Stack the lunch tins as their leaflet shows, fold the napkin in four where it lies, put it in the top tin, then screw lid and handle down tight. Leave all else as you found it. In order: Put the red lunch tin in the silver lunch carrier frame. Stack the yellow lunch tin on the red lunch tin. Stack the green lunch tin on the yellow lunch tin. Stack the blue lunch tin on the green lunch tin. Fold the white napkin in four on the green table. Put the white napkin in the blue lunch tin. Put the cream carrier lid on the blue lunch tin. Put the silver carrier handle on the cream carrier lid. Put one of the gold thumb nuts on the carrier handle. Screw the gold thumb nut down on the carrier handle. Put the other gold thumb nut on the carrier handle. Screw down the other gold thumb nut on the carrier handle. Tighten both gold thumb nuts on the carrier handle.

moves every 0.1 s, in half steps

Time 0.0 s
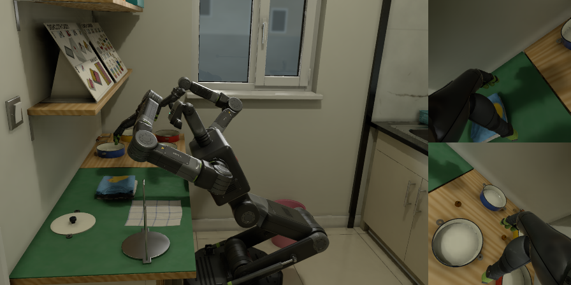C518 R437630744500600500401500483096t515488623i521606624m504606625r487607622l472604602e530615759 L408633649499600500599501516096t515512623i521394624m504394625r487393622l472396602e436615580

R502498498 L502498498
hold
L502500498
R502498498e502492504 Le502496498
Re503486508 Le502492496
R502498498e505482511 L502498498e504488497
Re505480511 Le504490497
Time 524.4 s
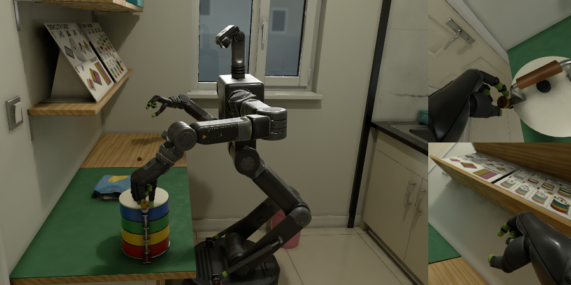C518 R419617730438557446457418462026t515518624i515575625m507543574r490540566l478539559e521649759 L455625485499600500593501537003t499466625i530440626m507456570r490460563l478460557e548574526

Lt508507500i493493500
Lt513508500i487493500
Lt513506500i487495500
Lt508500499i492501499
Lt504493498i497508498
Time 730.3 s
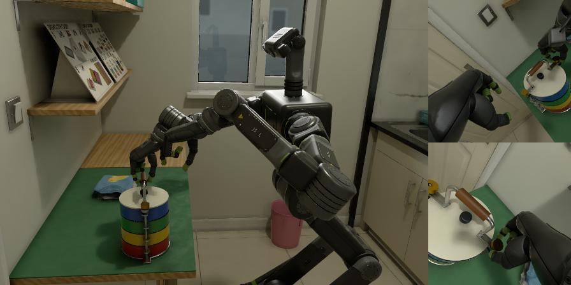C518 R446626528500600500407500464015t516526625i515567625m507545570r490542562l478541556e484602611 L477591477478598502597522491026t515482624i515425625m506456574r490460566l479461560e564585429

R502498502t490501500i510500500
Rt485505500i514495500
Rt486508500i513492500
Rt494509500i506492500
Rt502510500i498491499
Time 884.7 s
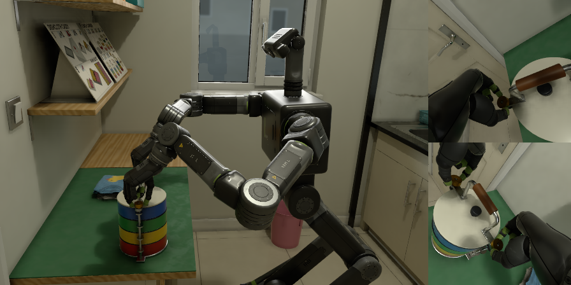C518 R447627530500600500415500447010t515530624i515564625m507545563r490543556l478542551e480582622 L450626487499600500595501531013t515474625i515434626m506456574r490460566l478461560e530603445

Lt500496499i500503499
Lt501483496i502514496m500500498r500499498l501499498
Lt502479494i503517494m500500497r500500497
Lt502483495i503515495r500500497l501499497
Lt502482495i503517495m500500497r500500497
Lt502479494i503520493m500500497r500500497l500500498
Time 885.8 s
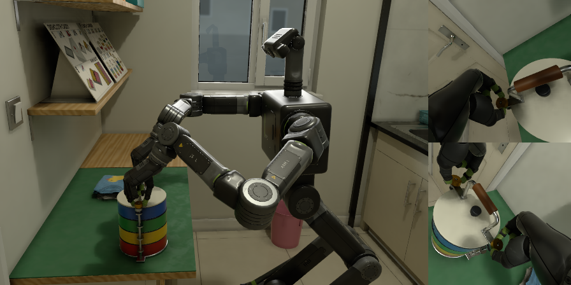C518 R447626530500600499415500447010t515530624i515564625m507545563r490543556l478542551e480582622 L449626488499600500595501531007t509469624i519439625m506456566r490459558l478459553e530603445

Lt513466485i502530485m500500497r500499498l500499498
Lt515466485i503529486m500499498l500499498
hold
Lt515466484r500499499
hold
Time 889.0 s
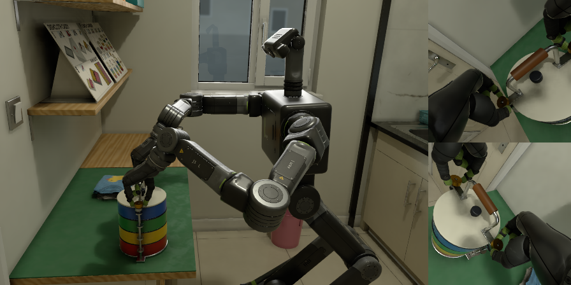C518 R447627530500600500415500447010t515530624i515564625m507545563r490543556l478542551e480582622 L450626487499600500600501499012t520472624i515435625m506455563r490457556l478458551e535602442

Lt500501500i500499500
Lt500502500i500498500
Lt498506500i500495500m500502503r500502503l500501503
Lt497505500i500495500m500501504r500503504
L502496502t496503500i500498500m500502507r500502507l501502505
Lt497500500m500500506l500501503
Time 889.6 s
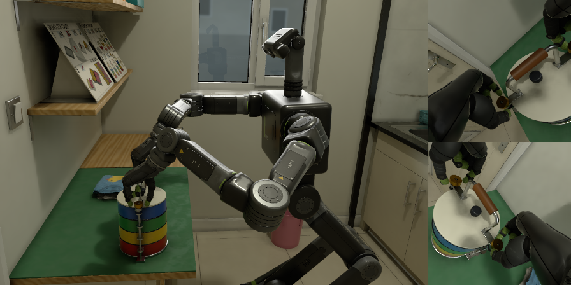C518 R447626530500600500415500447010t515530624i515564625m507545563r490543556l478542551e480582622 L450626487499600500600501499018t517477624i515430625m506457569r490460562l478460555e535602442

Lm500500503r500500504l500500503
Lt499499500m500500502l500500502e500492498
L502498502500492500500m500500502r500500502
L502496502500480500500t499500500l501500501
L504498502500474500500m500500502l501500501
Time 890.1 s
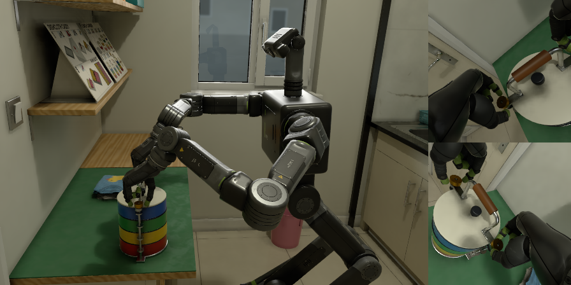C518 R447627530500600500415500447010t515530624i515564625m507545563r490543556l478542551e480582622 L450626487499600500600501505017t516476624i515430625m506457572r490460565l478460558e534601442

L502496502500470500500m500499502
L502498502498470500500l500501501
L502496502498468500500
L502496502500476500500
L502496502500488500500
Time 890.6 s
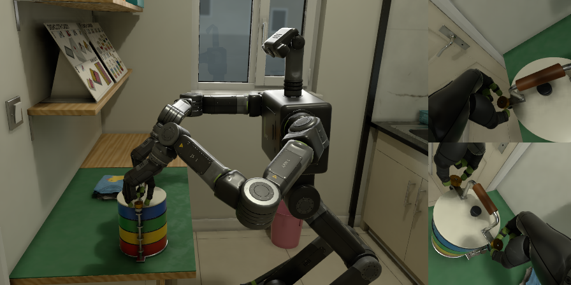C518 R447626530500600500415500447010t515530624i515564625m507545563r490543556l478542551e480582622 L450626487499600500595501531018t515476624i515430625m506456574r490460566l478461559e530602445

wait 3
L502500502
hold
L502500502
hold
hold
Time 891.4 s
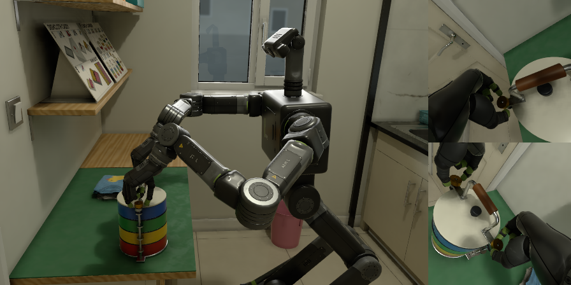C518 R447626530500600500415500447010t515530624i515564625m507545563r490543556l478542551e480582622 L450626487499600500595501532018t515476624i515430625m506456574r490460566l478461559e530602445

Lt500496500i500505500
hold
Lt500496500i500505500
Lt500496500i500505500
Lt500499500i500505500
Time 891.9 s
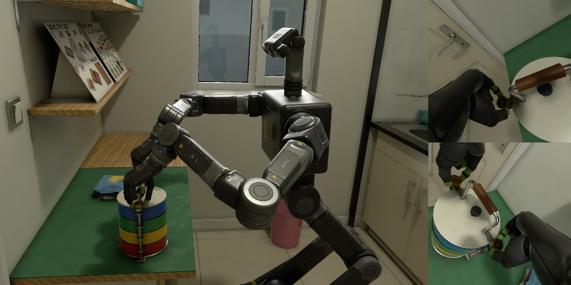C518 R447626530500600500415500447010t515530624i515564625m507545563r490543556l478542551e480582622 L450626487499600500595501532011t515472624i515435626m506456574r490460566l478461559e530602445

Lt500497499i500505498
Lt501491498i501510497m500500497r500500498l501500498
Lt501486496i502514495r500500497
Li502513496m500500497l501499497
Lt501486496i502514495m500500497r500500497
Li502514496m500500497r500500497l500500498
Lm500500497l500500498
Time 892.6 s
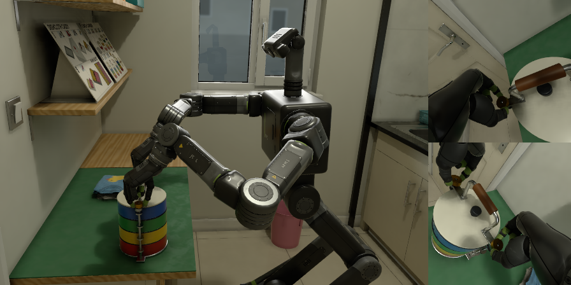C518 R447626530500600500415500447010t515530624i515564625m507545563r490543556l478542551e480582622 L450626487499600500595501531010t515471624i515437625m506456569r490460561l479460555e530602445

Lm500500497r500499497l500500498
hold
Lm500500497r500499497l500499498
hold
Lm500500497r500499498l500499498
hold
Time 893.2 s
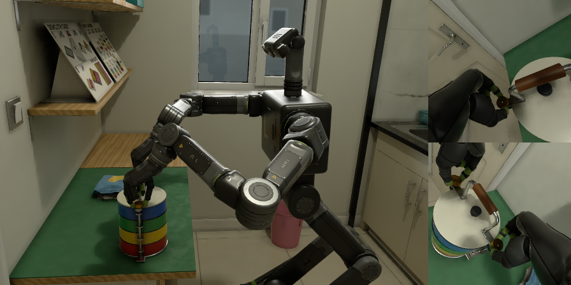C518 R447626530500600500415500447010t515530624i515564625m507545563r490543556l478542551e480582622 L450626487499600500595501531010t515471624i515437625m507456564r490458557l478459552e530602445

hold
Lm500499499r500499499l500499499
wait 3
Lt501492498i501507498m500500501r500500501l500500501
Lt500504500i500496500m500500502r500501502l500501502
Lt500505500i500495500m500501503r500501503
Lm500501503l501501502
Lr500500502
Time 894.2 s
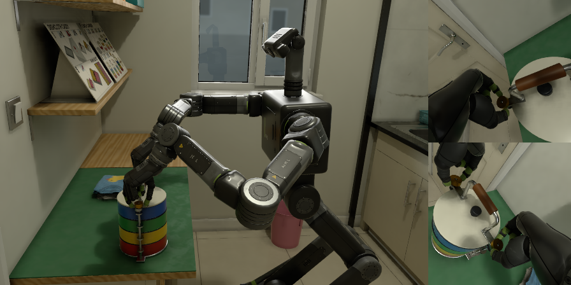C518 R447626530500600500415500447010t515530624i515564625m507545563r490543556l478542551e480582622 L450626487499600500595501532016t515475624i515432625m507456566r490458559l478459553e530602445

Lm500500502l501500501
Lt500499500i500502500r500500502l500500501
Lt501493499i501507499l500500501
Lt501485497i501515497m500500501l500500501
Rt500510497i501491498 Lt501481496i502518496
Lt498484496i503517495m500500501
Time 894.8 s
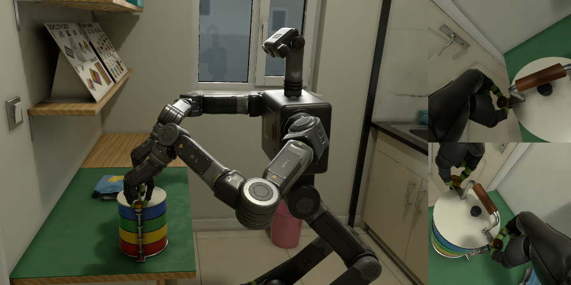C518 R447627530500600500415500447010t515530624i515564625m507545563r490543556l478542551e480582622 L450626487499600500595501532010t515471623i515436625m507456568r490458561l478459555e530602445

Lt498484496r500500501
Lt498483495i504517494l500500501
Lm500500501
Lt497482495i503518494
Lt498481496i503518494
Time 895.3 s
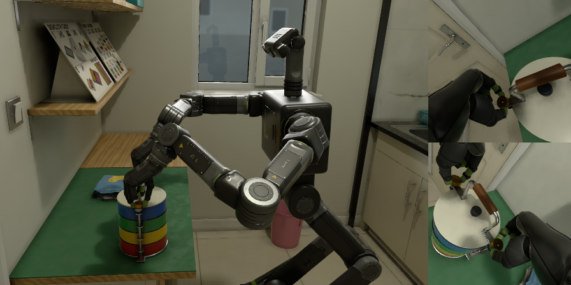C518 R447626530500600500415500447010t515530624i515565626m507545563r490543556l478542551e480582622 L450626487499600500595501532008t512470624i520437626m507456569r490458562l478459556e530602445

Lt498480496
Lt499480496i501519494
Lt499480495i498519494
Lt491496499i503504500
Lt490498499i504500500
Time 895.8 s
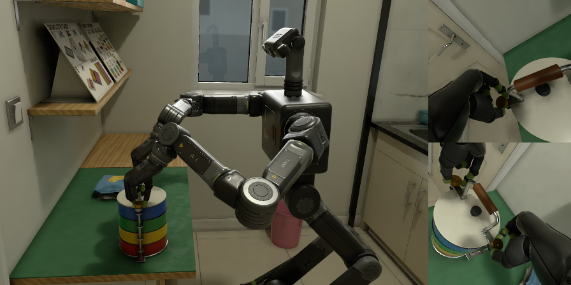C518 R447626530500600499415500447010t515530624i515565626m507545563r490543556l478542551e480582622 L450626487499600500595501532004t504468625i528442626m507456569r490458562l478459556e530602445

Lt492500499i504497500
Lt499503499i499495500
L502496502t507507500i493493500
Lt513507500i488493500
Lt513506500i487495500
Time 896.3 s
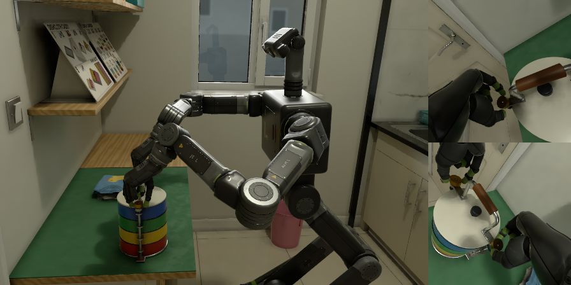C518 R447626530500600500415500447010t515530624i515565626m507545563r490543556l478542551e480582622 L450626487499600500595501532013t506473624i523434626m507456569r490458562l478459556e530602445

Lt508499499i492502499
Lt504490498i497511498
Lt503482496i502517496
Lt499483496i503518495
hold
Lt499483495
Lt499483495i503518494
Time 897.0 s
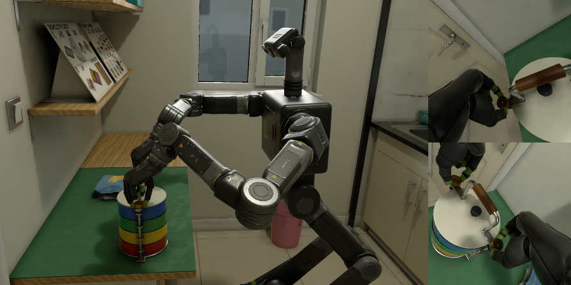C518 R447626530500600500415500447010t515530624i515565626m507545563r490543556l478542551e480582622 L450626487499600500595501532009t513471624i516437626m507456569r490458562l478459556e530602445

Lt499482495i504518494
Lt499481496
Lt499480496i502518494
Lt499480496i500519494
Lt500480496i500519494
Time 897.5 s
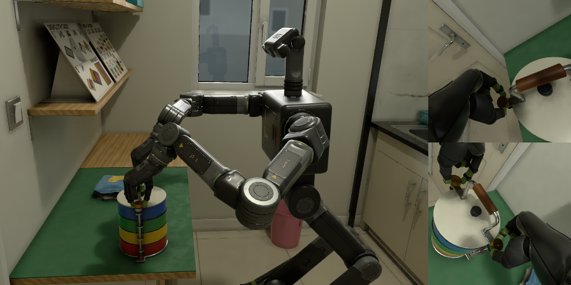C518 R447626530500600500415500447010t515530624i515565626m507545563r490543556l478542551e480582622 L450626487499600500595501532007t509469625i524438626m507456569r490458562l478459556e530602445

Lt492495499i504504500
Lt491497498i504502499
Rt502510497 Lt491499498i504499499
L502496500t497502499i501497499
Lt504506500i496494500
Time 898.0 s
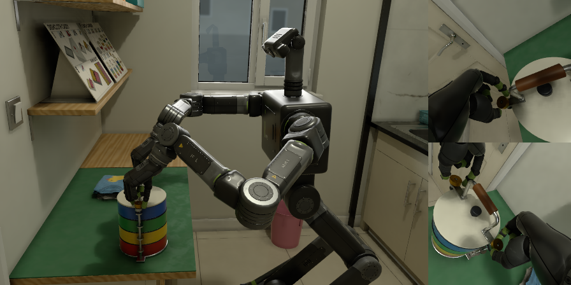C518 R447627530500600500415500447010t515530624i515565626m507545563r490543556l478542551e480582622 L450626487499600500595501532005t499467624i531440625m507456569r490458562l478459556e530602445

Lt511508500i489493500
Lt514506500i487494500
Lt511502500i490499500
Lt506493499i496507499
Lt503485497i500515497
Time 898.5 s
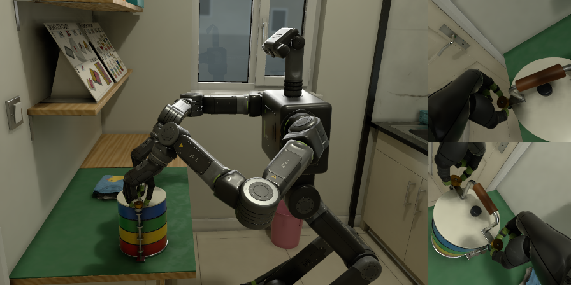C518 R447626530500600500415500447010t515530624i515565626m507545563r490543556l478542551e480582622 L450626487499600500595501532013t514473624i516434625m507456569r490458562l478459556e530602445

Lt502482496i502518496
Lt498483496i502518495
Li503518494
Lt498483495
Lt499482495i504518494
Lt499481495i504518494
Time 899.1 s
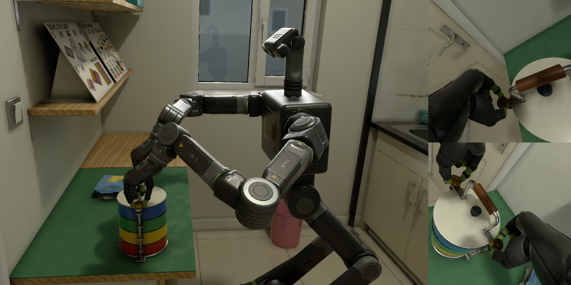C518 R447627530500600500415500447010t515530624i515565626m507545563r490543556l478542551e480582622 L450626487499600500595501532009t511470624i518437626m507456569r490458562l478459556e530602445

Lt499481496i503518494
Lt500480496i501519494
Li499519494
Lt501480496
Lt492497499i503503500
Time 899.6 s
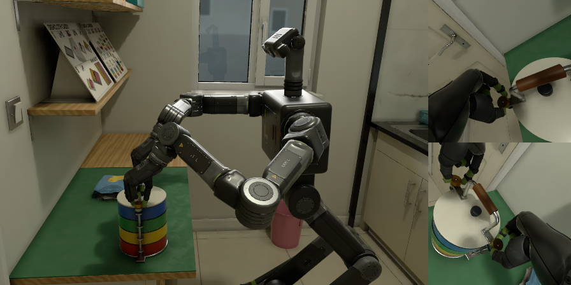C518 R447626530500600500415500447010t515530624i515565626m507545563r490543556l478542551e480582622 L450626487499600499595501532006t508468625i526439626m507456569r490458562l478459556e530602445

Lt490499498i505501499
L502498502t492500498i504500499
Lt500504499i498496499
Lt508507500i491493500
L502496502t513507500i487493500
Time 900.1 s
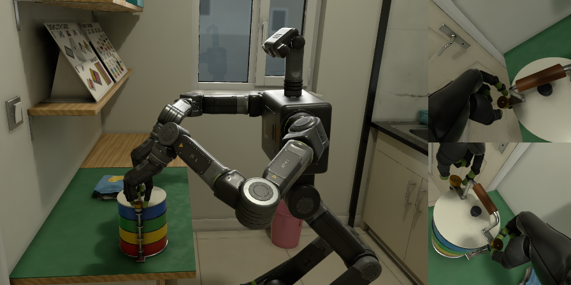C518 R447626530500600500415500447010t515530624i515565626m507545563r490543556l478542551e480582622 L450626487499600500595501532009t502471624i527436625m507456569r490458562l478459556e530602445

Lt513504500i489497500
Rt501509498i502490497 Lt508497499i494503499
Lt504488498i498512498
Lt502483496i501517496
Lt498483496i502518495
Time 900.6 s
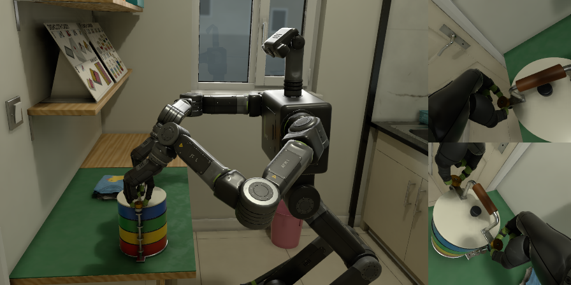C518 R447626530500600500415500447010t515530624i516564625m507545563r490543556l478542551e480582622 L450626487499600500595501532010t513471624i515436625m507456569r490458562l478459556e530602445

Li503518495
Lt499483495i504518494
Lt499482495
Li504518494
Lt499481496i503518494
Lt500480496i502519494
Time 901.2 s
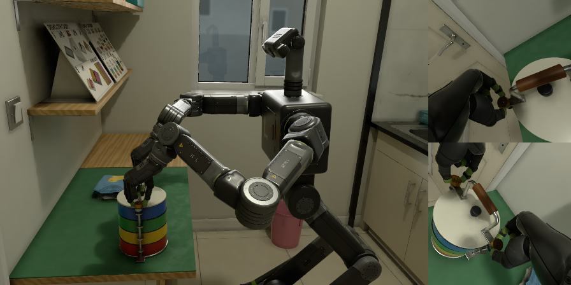C518 R447626530500600500415500447010t515530624i516564625m507545563r490543556l478542551e480582622 L450626487499600500595501532007t510469624i522438626m507456569r490458562l478459556e530602445

Lt500480496i500519494
Lt501480496
Lt493496499i503504499
Lt491498499i504501500
Lt492499498i505500499
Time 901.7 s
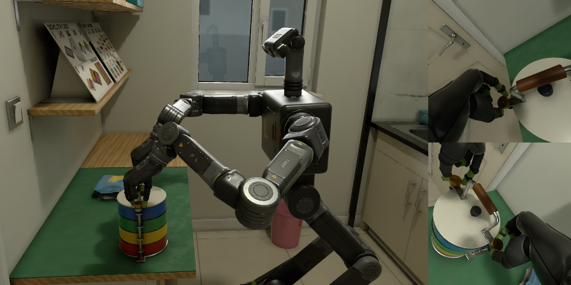C518 R447627530500600500415500447010t515530624i516564625m507545563r490543556l478542551e480582622 L450626487499600500595501532004t501467625i529440626m507456569r490458562l478459556e530602445

Lt498503499i500498499
Lt505507500i494494500
Lt512508500i489493500
Lt514506500i487494500
Lt510500499i491500499
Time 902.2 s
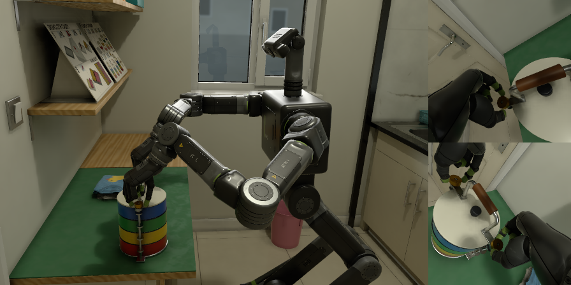C518 R447626530500600500415500447010t515530624i516564625m507545563r490543556l478542551e480582622 L450626487499600500595501532015t510474624i520433625m507456569r490458562l478459556e530602445

Lt505491498i496509498
Lt503484497i501517497
Lt502482496i502518496
Lt498484496i503518495
Lt498483495
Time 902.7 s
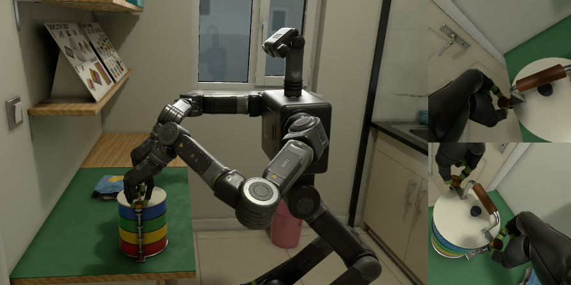C518 R447626530500600500415500447010t515530624i516564625m507545563r490543556l478542551e480582622 L450626487499600500595501532010t513471624i515436626m507456569r490458562l478459556e530602445

Li504518494
Lt499482496i504518494
Lt499481496i504518494
Lt499480496i503519494
Li502519494
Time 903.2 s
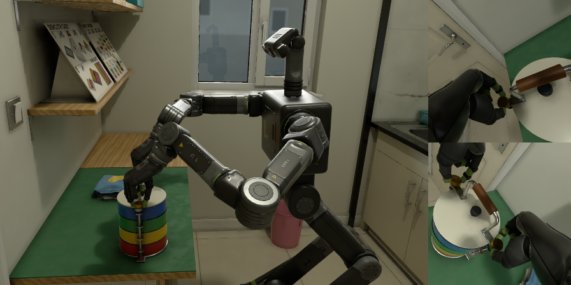C518 R447626530500600500415500447010t515530624i516564625m507545563r490543556l478542551e480582622 L450626487499600500595501532006t508468625i523438626m507456569r490458562l478459556e530602445

Lt501480496i500519494
Li498519494
Lt492497499i504502499
Lt490499498i504500499
Lt493501498i502498499
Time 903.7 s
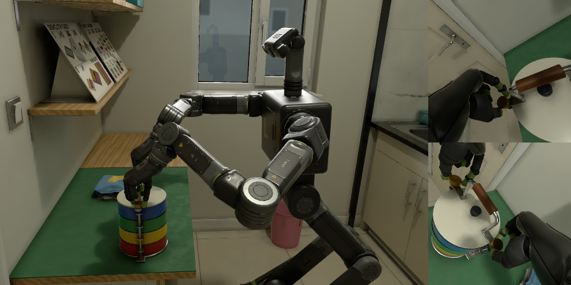C518 R447627530500600500415500447010t515530624i516564625m507545563r490543556l478542551e480582622 L450626487500600500595501532004t499467624i530440625m507456569r490458562l478459556e530602445

Lt502505500i497495500
Lt510508500i491493500
Lt514507500i487494500
Lt512503500i489498500
Lt507495499i494505499
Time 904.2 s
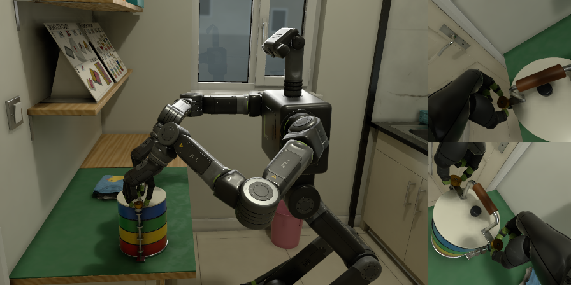C518 R447626530500600500415500447010t515530624i516564625m507545563r490543556l478542551e480582622 L450626487499600500595501532015t514474624i516433625m507456569r490458562l478459556e530602445

Lt503486497i499514497
Lt502482496i502518496
Lt498483495i503518495
hold
Lt498483495i503518494
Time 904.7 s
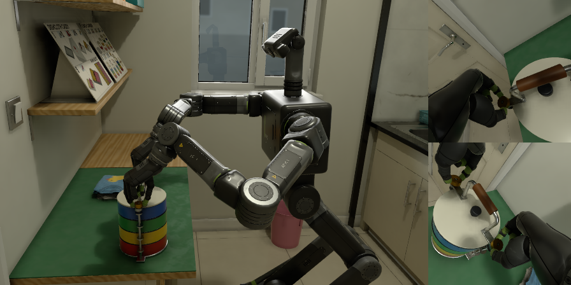C518 R447627530500600500415500447010t515530624i516564625m507545563r490543556l478542551e480582622 L450626487499600500595501532009t512470623i516436626m507456569r490458562l478459556e530602445

Lt500483496i504518494
Lt500482496
Lt500481496i503519494
Lt500481496i501519494
Lt501480496i500519494
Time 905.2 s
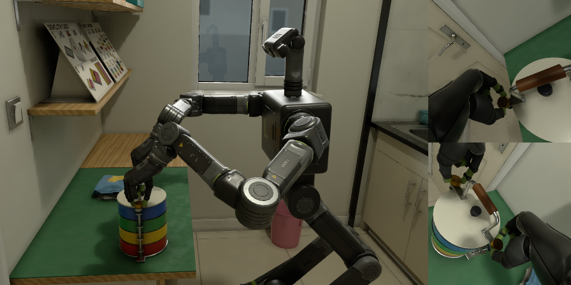C518 R447626530500600500415500447010t515530624i516564625m507545563r490543556l478542551e480582622 L450626487499600500595501532006t508468625i524439626m507456569r490458562l478459556e530602445

hold
Rt502510498 Lt493497499i503503499
Lt491499499i505501499
Lt492500499i504500499
Lt499503500i499497500
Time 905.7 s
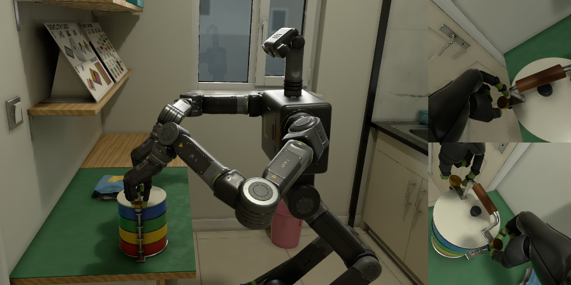C518 R447626530500600500415500447010t516530624i516564625m507545563r490543556l478542551e480582622 L450626487500600500595501532005t499467624i531440625m507456569r490458562l478459556e530602445

Lt507507500i493493500
Lt513507500i488493500
Lt514506500i488495500
Lt509499499i493502500
Lt504490498i497511498
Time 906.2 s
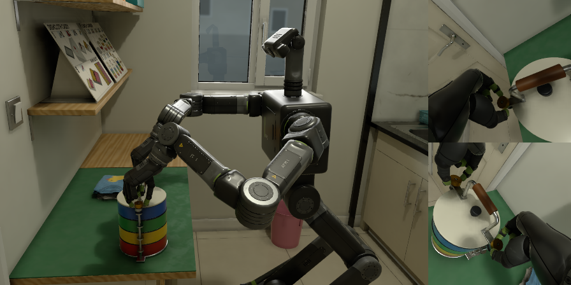C518 R447626530500600500415500447010t516530624i516564625m507545563r490543556l478542551e480582622 L450626487499600500595501532013t514473624i516434626m507456569r490458562l478459556e530602445

Lt502483496i501518496
Lt498483496i502518495
Li503518495
Lt499483495i504518494
Lt499483495
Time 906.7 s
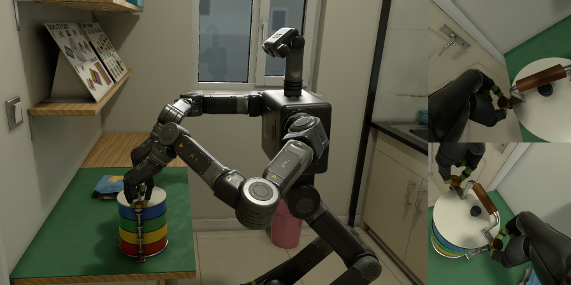C518 R447626530500600500415500447010t515530624i516564625m507545563r490543556l478542551e480582622 L450626487499600500595501532009t511470624i517436626m507456569r490458562l478459556e530602445

Lt500482495i504518494
Lt500481496i503518494
Lt500481496i502519494
Lt500480496i500519494
hold
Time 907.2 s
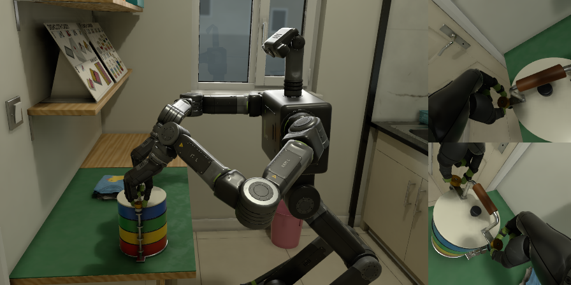C518 R447626530500600500415500447010t516530624i516564625m507545563r490543556l478542551e480582622 L450626487499600500595501532005t508468625i525439626m507456569r490458562l478459556e530602445

Lt493496499i503504499
Lt492498499i505502499
Lt492499499i505500499
Lt498502500i502498500
Lt504506500i495494500
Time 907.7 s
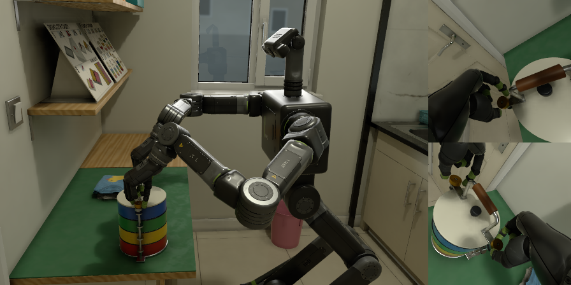C518 R447626530500600500415500447010t516530624i516564625m507545563r490543556l478542551e480582622 L450626487499600500595501532005t499468624i531439626m507456569r490458562l478459556e530602445

Lt511508500i489493500
Lt514507500i487494500
Lt510502500i490499500
Lt506493498i496507498
Lt503485497i500516497
